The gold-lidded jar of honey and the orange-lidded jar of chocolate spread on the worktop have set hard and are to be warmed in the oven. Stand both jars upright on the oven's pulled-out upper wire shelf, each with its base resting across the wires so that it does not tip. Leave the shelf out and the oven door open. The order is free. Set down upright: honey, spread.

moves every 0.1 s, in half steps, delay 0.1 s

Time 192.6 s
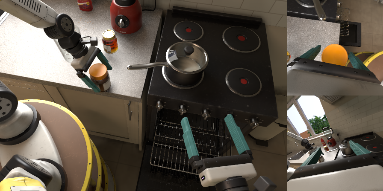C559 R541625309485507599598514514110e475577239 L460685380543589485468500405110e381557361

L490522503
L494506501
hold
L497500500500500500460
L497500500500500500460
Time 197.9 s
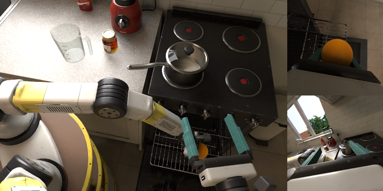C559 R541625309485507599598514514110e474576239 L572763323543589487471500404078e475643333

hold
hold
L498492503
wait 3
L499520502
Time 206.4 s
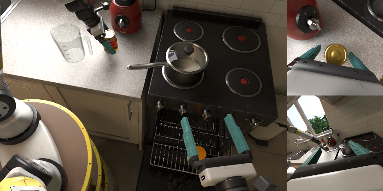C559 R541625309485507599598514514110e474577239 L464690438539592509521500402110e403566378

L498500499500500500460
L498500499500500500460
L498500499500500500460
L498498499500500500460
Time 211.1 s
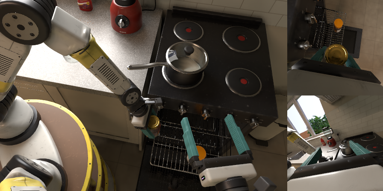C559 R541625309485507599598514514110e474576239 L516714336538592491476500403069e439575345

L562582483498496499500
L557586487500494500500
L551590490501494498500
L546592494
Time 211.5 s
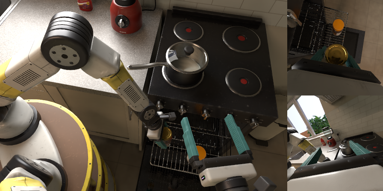C559 R541625309485507599598514514110e474576239 L529733332538592492480500402069e456593342

L540596499500496497500
L534598505498494499500
L529598508500494500500
L521584508
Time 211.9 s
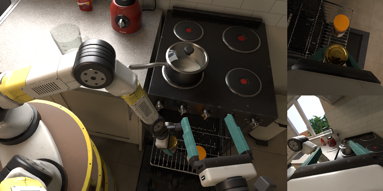C559 R541625309485507599598514514110e474576239 L538756331538592493483500401069e468613342

L513562509501498498500
L506536509
L500514507
hold
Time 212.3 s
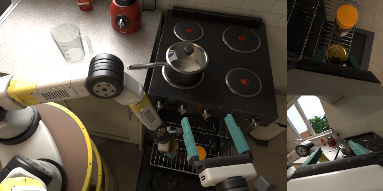C559 R541625309485507599598514514110e474576239 L541768332539592494484500401069e473627343

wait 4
L499494502
hold
hold
hold
L494514501
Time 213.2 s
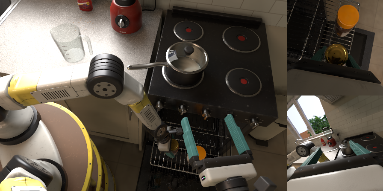C559 R541625309485507599598514514110e474576239 L541768333539592494484500401069e473628343

L492532501
L492534501
L496526502
L496518499
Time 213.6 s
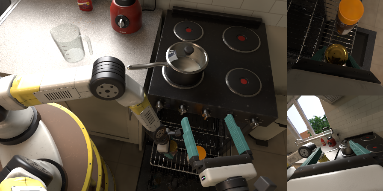C559 R541625309485507599598514514110e474576239 L540774333539592494484500401069e474633345

L497510500
L497502500
hold
hold
L497506500500500500540
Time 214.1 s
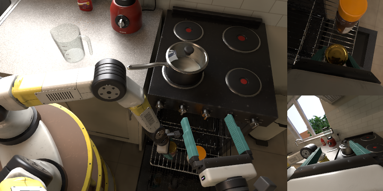C559 R541625309485507599598514514110e474576239 L540777333539592494484500401069e474636345

L497506500500500500540
L497506500500500500540
L497504500498500499535
hold
hold
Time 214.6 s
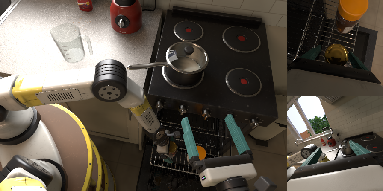C559 R541625309485507599598514514110e474576239 L540778333539592494484500401109e474637346

L494486501
L489464502
L483440503
L478422504
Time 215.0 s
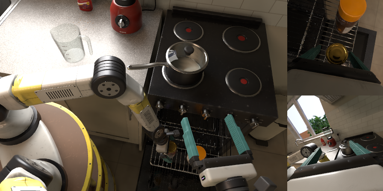C559 R541625309485507599598514514110e474576239 L539774333539592493484500401110e473633348

L475412504
L472408504
L472410504
L474414506
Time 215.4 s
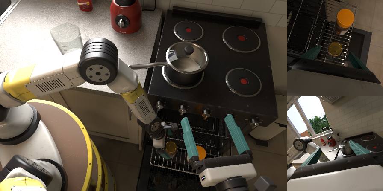C559 R541625309484507599598514515110e474576239 L534756334540592493484500401110e468615349

L478428504
L483448503
L489468502
hold
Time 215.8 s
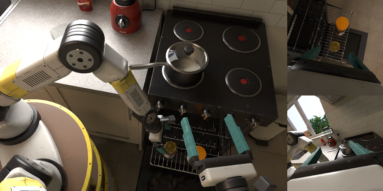C559 R541625309484507599598514515110e474576239 L530741334540592493484500401110e461601347

hold
L497500500
hold
hold
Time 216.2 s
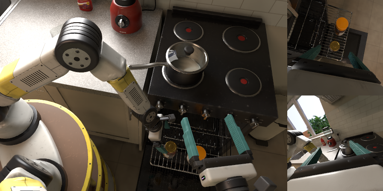C559 R541625309485507599598514514110e474576239 L529739335539592493484500401110e460599346

L497498500
hold
hold
hold
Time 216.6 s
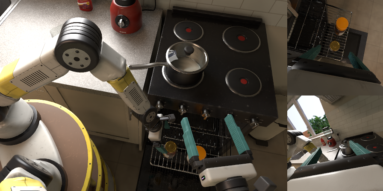C559 R541625309485507599598514514110e474576239 L529739335539592493484500401110e460599346

hold
hold
hold
hold
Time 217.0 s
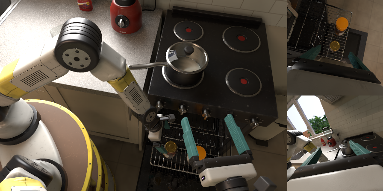C559 R541625309485507599598514514110e474576239 L529739335539592493484500401110e460599346

done
